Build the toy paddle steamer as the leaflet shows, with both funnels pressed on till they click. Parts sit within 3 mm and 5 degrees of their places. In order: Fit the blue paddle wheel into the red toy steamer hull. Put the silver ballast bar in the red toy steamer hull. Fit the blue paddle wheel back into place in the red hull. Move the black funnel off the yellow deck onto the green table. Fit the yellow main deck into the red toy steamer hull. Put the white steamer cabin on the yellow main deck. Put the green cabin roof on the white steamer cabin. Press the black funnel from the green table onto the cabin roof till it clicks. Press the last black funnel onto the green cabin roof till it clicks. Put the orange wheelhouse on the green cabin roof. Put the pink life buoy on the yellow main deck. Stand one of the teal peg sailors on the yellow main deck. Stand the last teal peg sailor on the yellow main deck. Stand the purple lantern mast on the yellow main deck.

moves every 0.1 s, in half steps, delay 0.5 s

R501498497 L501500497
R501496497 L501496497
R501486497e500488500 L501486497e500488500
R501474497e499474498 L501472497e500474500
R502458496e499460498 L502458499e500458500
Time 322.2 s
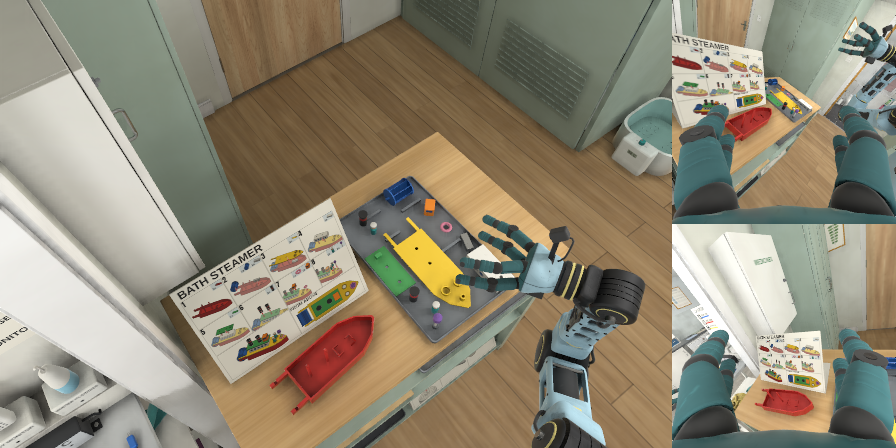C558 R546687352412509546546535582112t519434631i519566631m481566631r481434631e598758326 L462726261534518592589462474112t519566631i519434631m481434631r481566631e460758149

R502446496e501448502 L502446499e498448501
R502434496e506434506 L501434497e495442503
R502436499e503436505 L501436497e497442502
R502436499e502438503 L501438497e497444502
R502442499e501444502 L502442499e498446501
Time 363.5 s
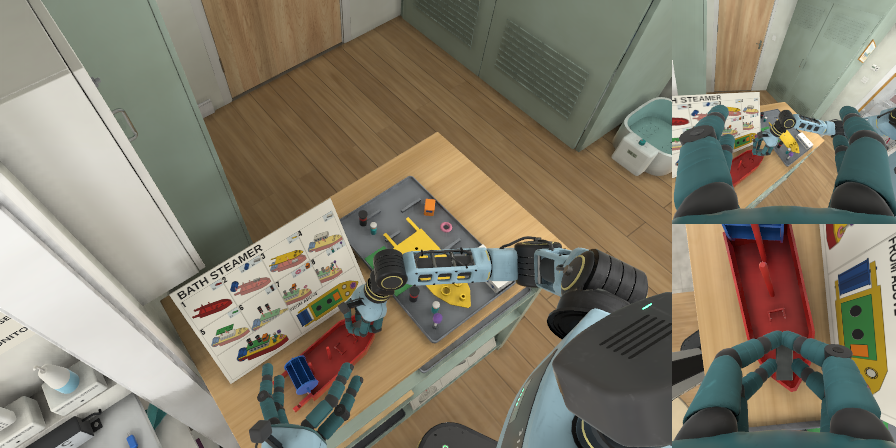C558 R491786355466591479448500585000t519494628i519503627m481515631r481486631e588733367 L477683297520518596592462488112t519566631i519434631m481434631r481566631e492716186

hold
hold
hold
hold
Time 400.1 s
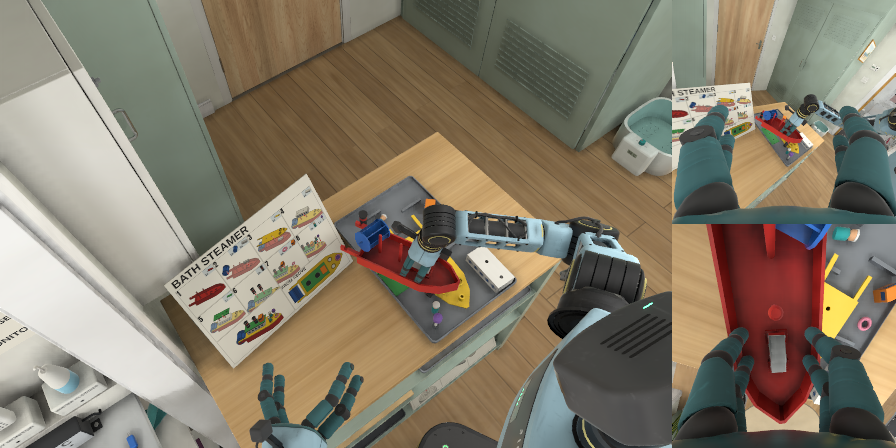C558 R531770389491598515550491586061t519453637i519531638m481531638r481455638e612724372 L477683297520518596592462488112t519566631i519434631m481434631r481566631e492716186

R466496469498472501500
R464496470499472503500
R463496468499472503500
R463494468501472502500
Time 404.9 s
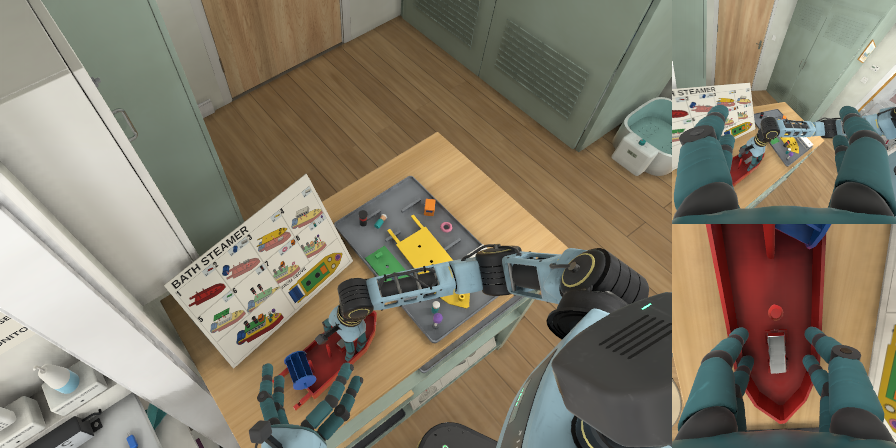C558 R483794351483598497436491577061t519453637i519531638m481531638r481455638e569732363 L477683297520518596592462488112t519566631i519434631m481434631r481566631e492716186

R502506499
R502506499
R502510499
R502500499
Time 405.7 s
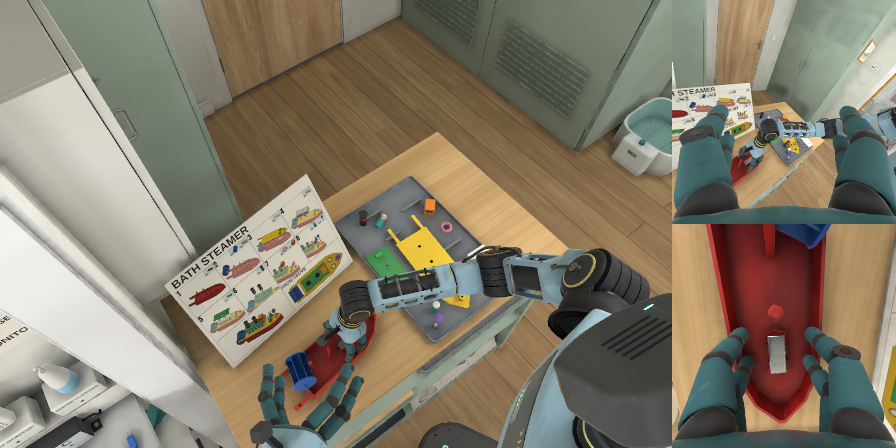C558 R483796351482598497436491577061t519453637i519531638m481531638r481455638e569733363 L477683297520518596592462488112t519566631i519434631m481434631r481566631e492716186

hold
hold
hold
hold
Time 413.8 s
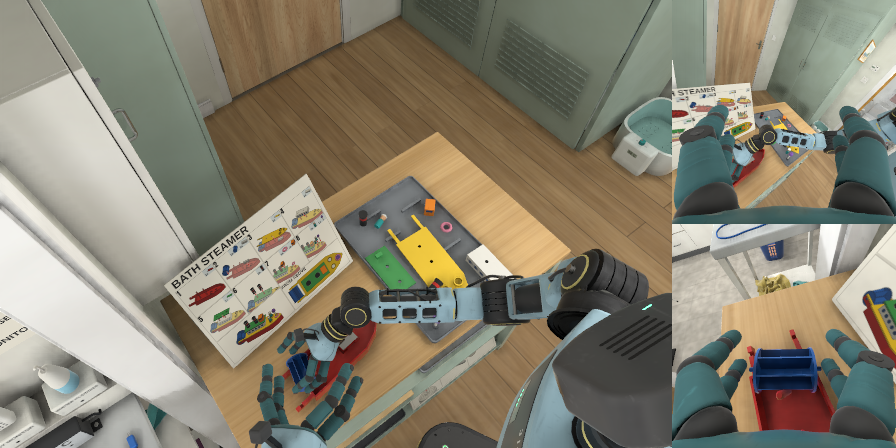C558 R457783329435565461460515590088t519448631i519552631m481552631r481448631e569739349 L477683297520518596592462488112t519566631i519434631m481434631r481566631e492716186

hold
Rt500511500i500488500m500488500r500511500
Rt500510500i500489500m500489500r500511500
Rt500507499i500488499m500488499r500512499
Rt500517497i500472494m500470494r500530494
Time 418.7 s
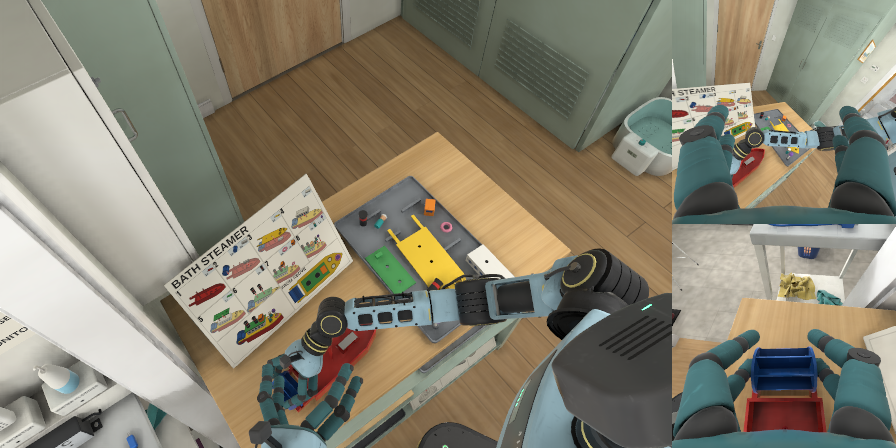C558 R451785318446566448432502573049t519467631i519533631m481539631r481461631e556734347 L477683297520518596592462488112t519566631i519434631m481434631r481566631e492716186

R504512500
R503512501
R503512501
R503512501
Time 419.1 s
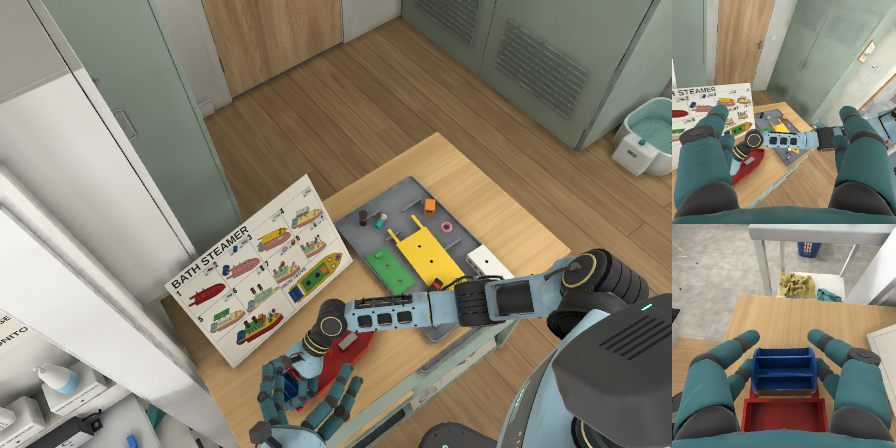C558 R450788318446566448432502573049t519467631i519533631m481539631r481461631e555734346 L477683297520518596592462488112t519566631i519434631m481434631r481566631e492716186

R503510501
hold
R503498501
hold
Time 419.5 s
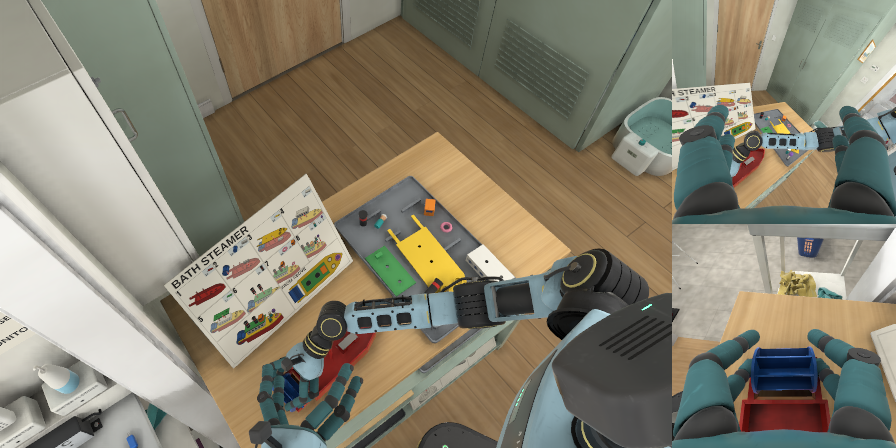C558 R451790318446566448432502573049t519467631i519533631m481539631r481461631e555734346 L477683297520518596592462488112t519566631i519434631m481434631r481566631e492716186

hold
hold
hold
hold
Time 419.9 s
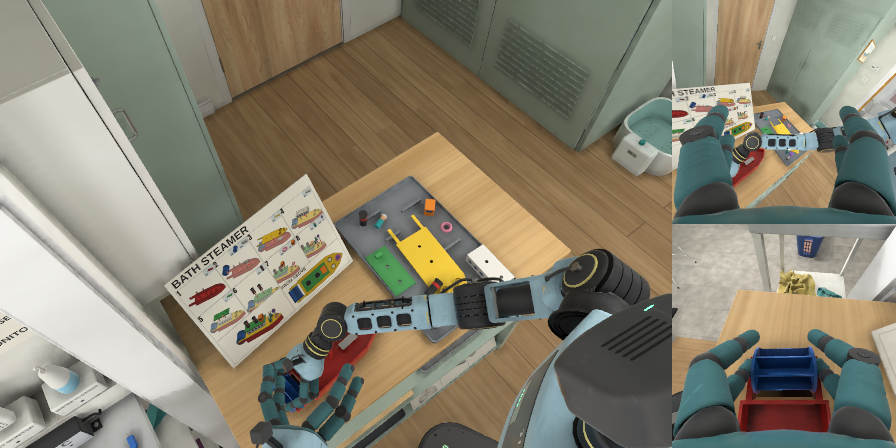C558 R451791318445566448432501573049t519467631i519533631m481539631r481461631e555734345 L477683297520518596592462488112t519566631i519434631m481434631r481566631e492716186

Rt500490500i500511500m500463491r500537491
Rt500483500i500518500m500470495r500530495
Rm500472496r500528496
Rm500474497r500527497
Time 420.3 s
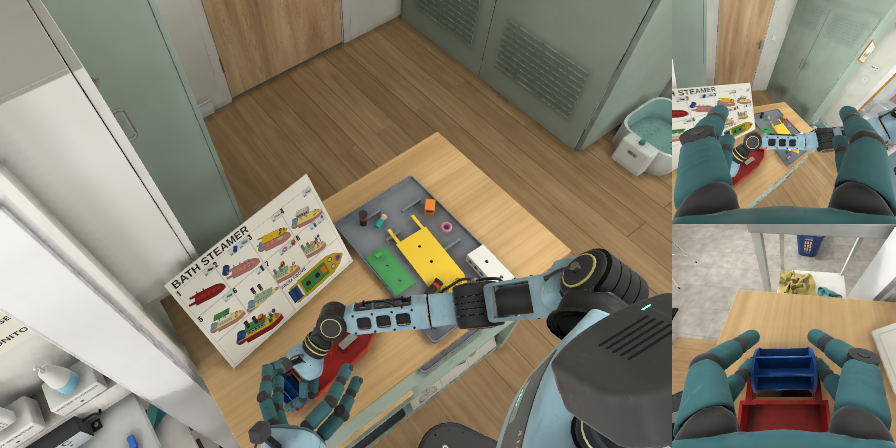C558 R450790318446566448432501573049t519467631i519533631m481539631r481461631e555734345 L476683297520518596592462488112t519566631i519434631m481434631r481566631e492716186

Rm500476497r500525497
Rm500478498r500523497
Rm500479498r500521498
Rm500481498r500519498
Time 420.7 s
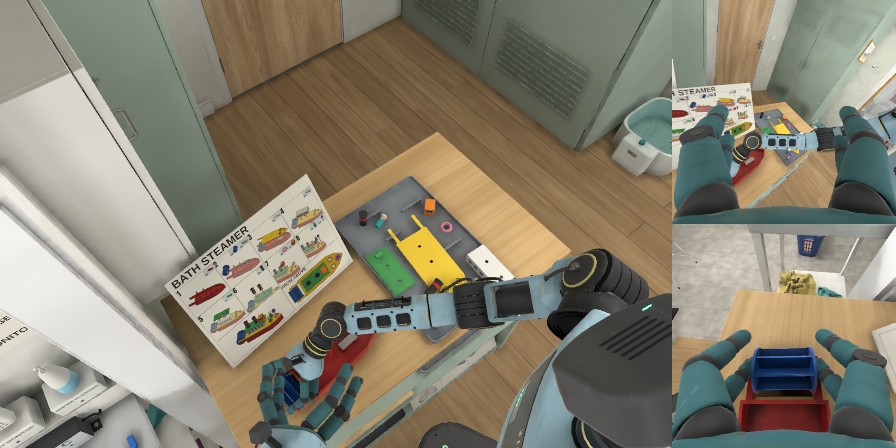C558 R451790318446566448432502573073t519455631i519544632m481539632r481460632e555734345 L477683297520518596592462488112t519566631i519434631m481434631r481566631e492716186

Rm500483499r500517498
R503500501498500501500m500485499r500516499
Rm500487499r500514499
Rm500489499r500512499
Rm500491499r500510499
Rm500493500r500508499
Rm500494500r500506499
Rm500496500r500504500
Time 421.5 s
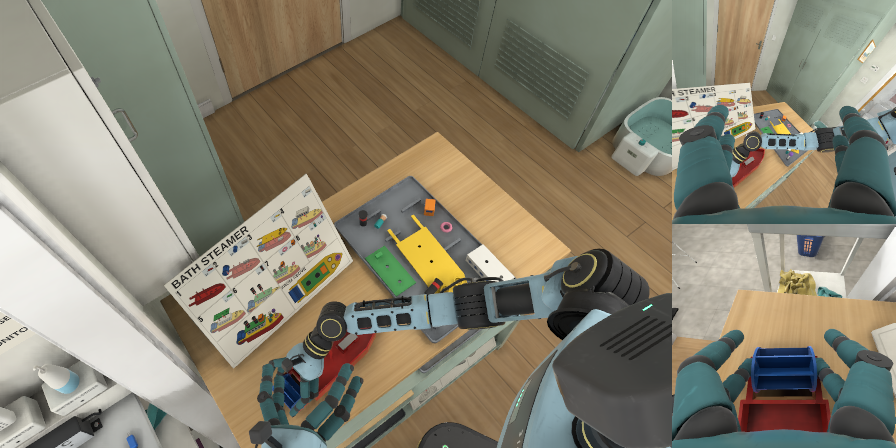C558 R451791318446566448432501573084t519450631i519550631m481540632r481460632e555734345 L477683297520518596592462488112t519566631i519434631m481434631r481566631e492716186

Rm500497500r500502500
Rm500499500r500500499
Rm500501500r500499500
Rm500502499r500498500
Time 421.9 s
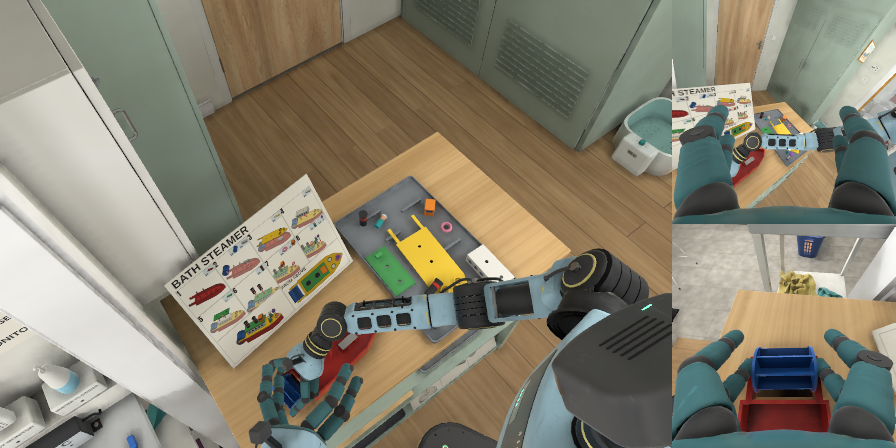C558 R451791318445566448432502573084t519450631i519550631m481541632r481460632e555734345 L477683297520518596592462488112t519566631i519434631m481434631r481566631e492716186

Rm500504499r500496500
Rm500506499r500494500
R503494501m500506500r500494500
R503480501m500505500
R510466506r500497499
R532456521499500503500
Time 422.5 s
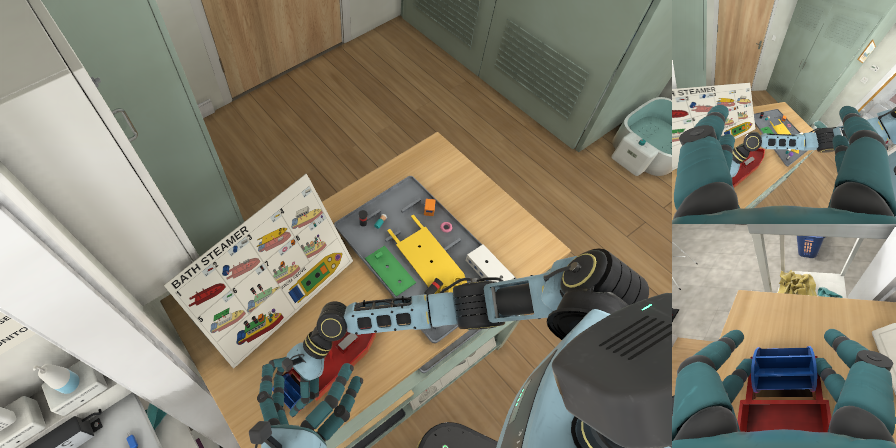C558 R451791318445566448432502573084t519450631i519550631m481543632r481457632e555734345 L477683297520518596592462488112t519566631i519434631m481434631r481566631e492716186

R558454541498498504500
R585462560494496506500
R601472574494496506500
R612484579492494507500
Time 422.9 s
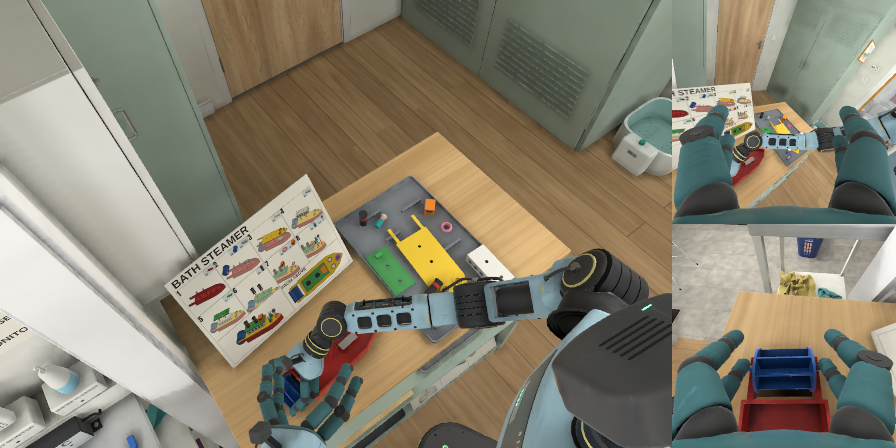C558 R451789318445566448432502573084t519450631i519550631m481549631r481452632e555734346 L476683297520518596592462488112t519566631i519434631m481434631r481566631e492716186

R614490580492494507500
R614494580492494507500
R614496583493494508500
R614498583493494508500
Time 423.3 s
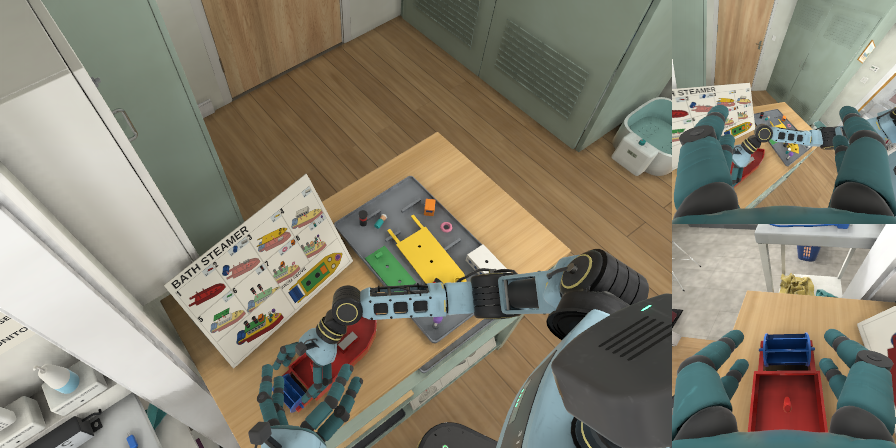C558 R460782325445564447432501573084t519450631i519550631m481550631r481450631e565737352 L477683297520518596592462488112t519566631i519434631m481434631r481566631e492716186

R615500582493494508500
R615500582492494507500
R615500582492494507500
R614500583492496507500
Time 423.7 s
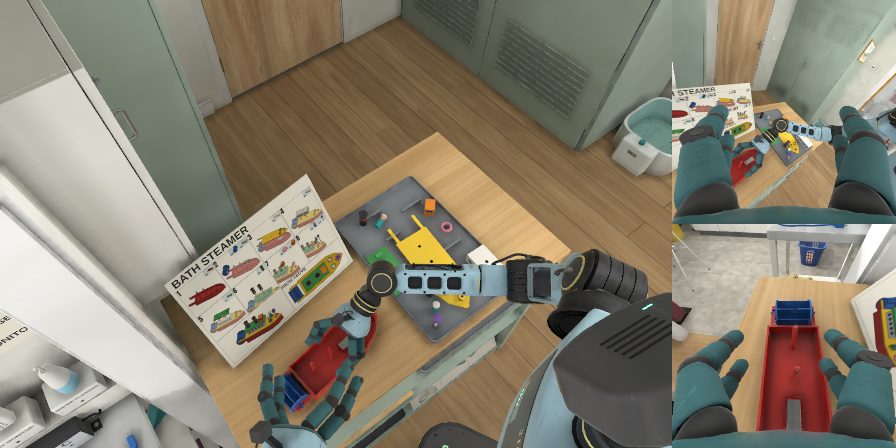C558 R479780338443560443430501571084t519450631i519550631m481550631r481450631e583738360 L477683297520518596592462488112t519566631i519434631m481434631r481566631e492716186

R614498583492496507500
R614500583492496507500
R614500583493494508500
R614502583493494508500
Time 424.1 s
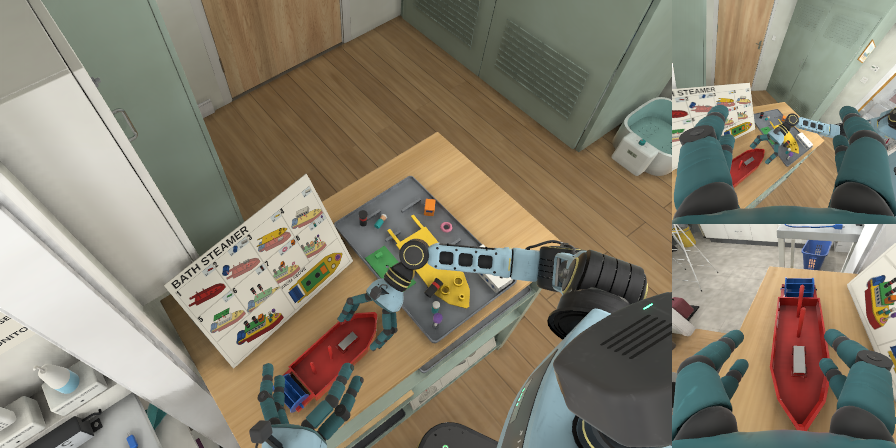C558 R498780352443555439428501569084t519450631i519550631m481550631r481450631e600734364 L477683297520518596592462488112t519566631i519434631m481434631r481566631e492716186

R610502580492496507500
R599504570494496506500
R586506559494496506500
R568510547
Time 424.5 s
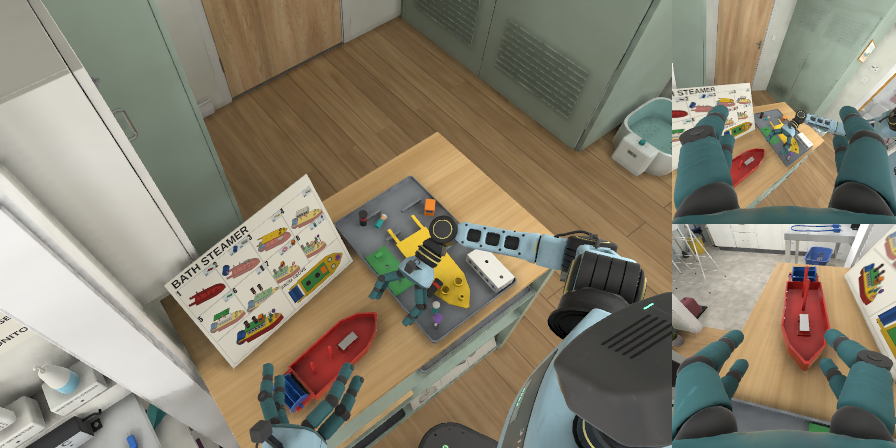C558 R517780366442550436426501568084t519450631i519550631m481550631r481450631e611729366 L477683297520518596592462488112t519566631i519434631m481434631r481566631e492716186

R549512534
R531510522498498501500
R518508511
hold
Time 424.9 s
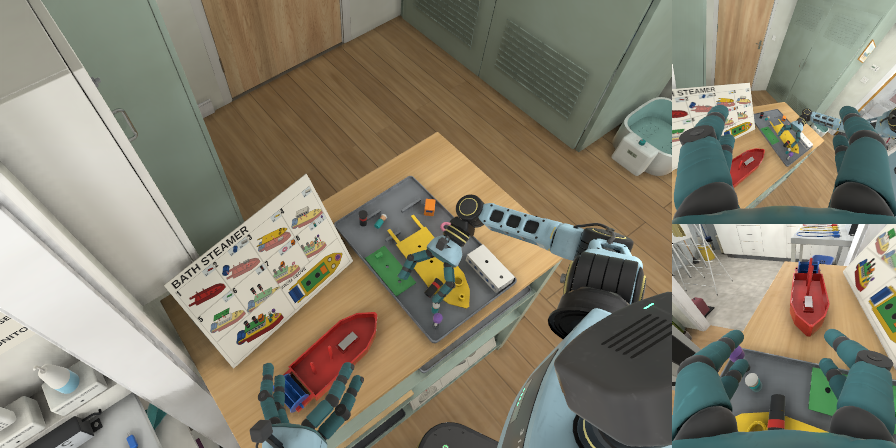C558 R534780379442545433425500566084t519450631i519550631m481550631r481450631e617725368 L477683297520518596592462488112t519566631i519434631m481434631r481566631e492716186

hold
hold
hold
hold
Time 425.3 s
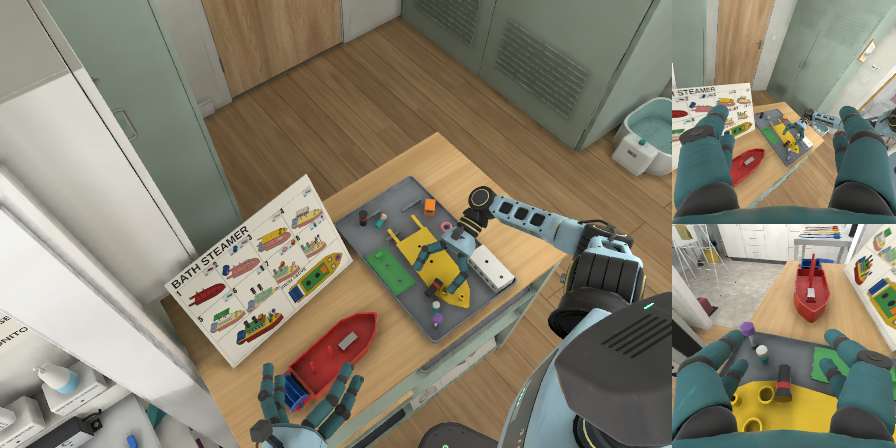C558 R542782385442543431424500565084t519450631i519550631m481550631r481450631e617724369 L477683297520518596592462488112t519566631i519434631m481434631r481566631e492716186

hold
R500500496
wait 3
R501500497500502500500t500502500i500498500m500499500r500503500
R498502497498504501500t500512500i500489500m500489500r500513500
R497508495498506504500t500512500i500488500
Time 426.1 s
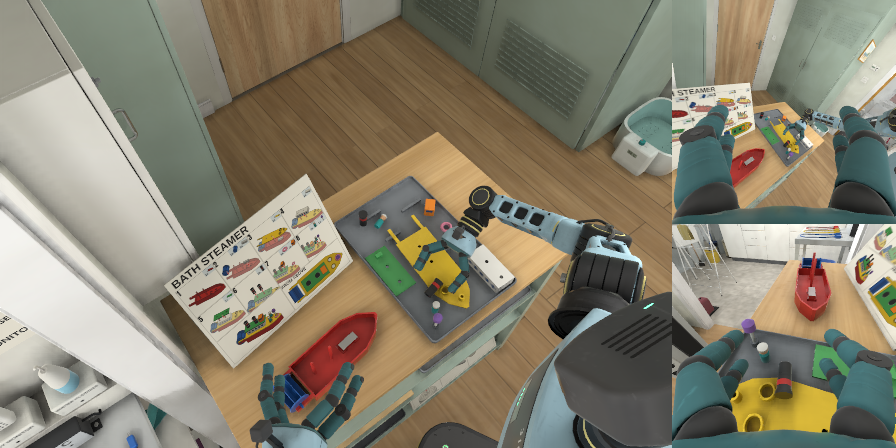C558 R543783385442543431424500564084t519450631i519550631m481550631r481450631e616724369 L477683297520518596592462488112t519566631i519434631m481434631r481566631e492716186

R496512493496506505500t500512500i500489500m500489500r500513500
R495518491496506505500t500512500i500489500m500489500r500512500
R495522491496506505500t500512500i500488500m500489500r500512500
R496526493t500512500i500488500m500488500r500512500
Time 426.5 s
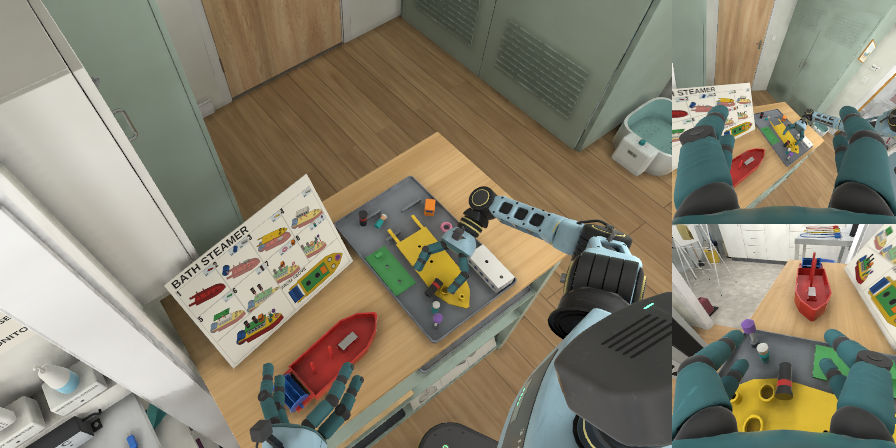C558 R542783385442543431424500565082t519452631i519549631m481549631r481451631e616724369 L477683297520518596592462488112t519566631i519434631m481434631r481566631e492716186

R497528495498504501500t500505500i500489500m500489500r500505500
R501528497t500504500i500494500m500494500r500505500
R501528497t500503499i500496499m500496499r500504499
R502526499t500510497i500488496m500488496r500514496
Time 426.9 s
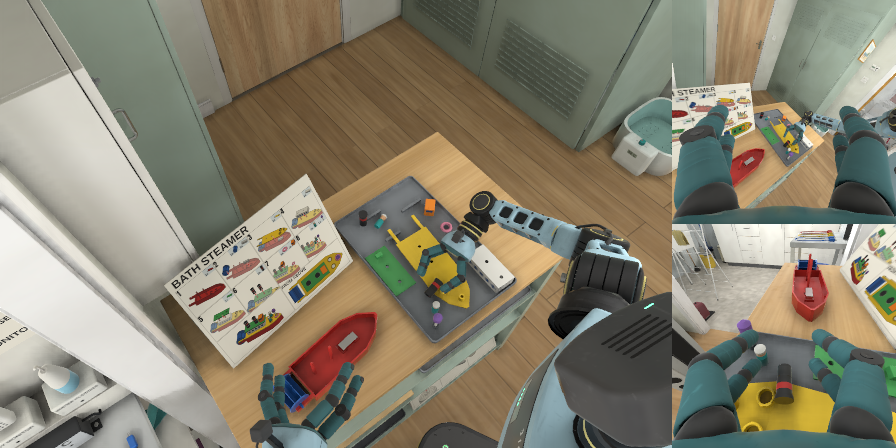C558 R541785384438540432426500567051t519468631i519535631m481535632r481467631e616726368 L477683297520518596592462488112t519566631i519434631m481434631r481566631e492716186

R502524499t500501500i500499500m500498500r500501500
R501520497t500497501
R501518497
R501514497
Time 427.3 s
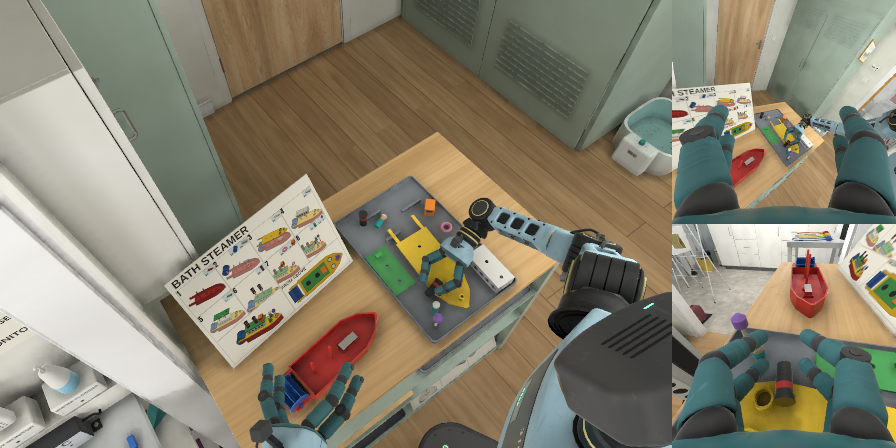C558 R541790383437539433427501569031t519477631i519524631m481524632r481476631e613728366 L477683297520518596592462488112t519566631i519434631m481434631r481566631e492716186

R502510499
Rm500501500
hold
R502500499
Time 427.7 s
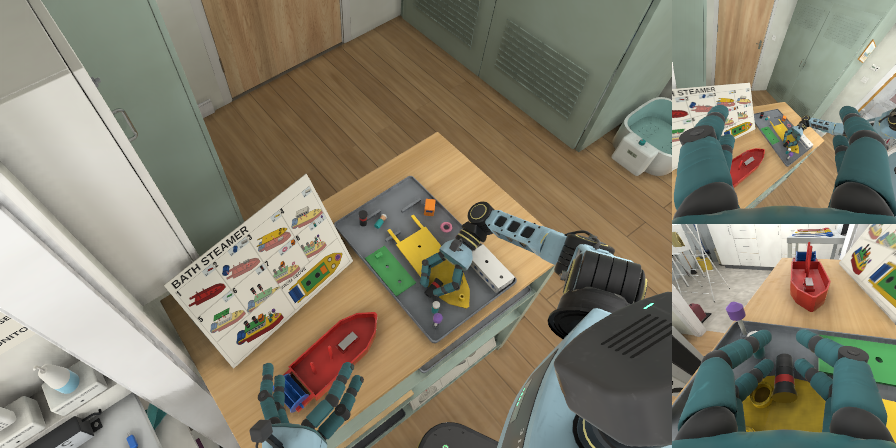C558 R541794383437539433427501569028t519478631i519522631m481521631r481479631e609730366 L477683297520518596592462488112t519566631i519434631m481434631r481566631e492716186

hold
hold
R502500499t500505500i500495500m500494500r500504500
R502502499
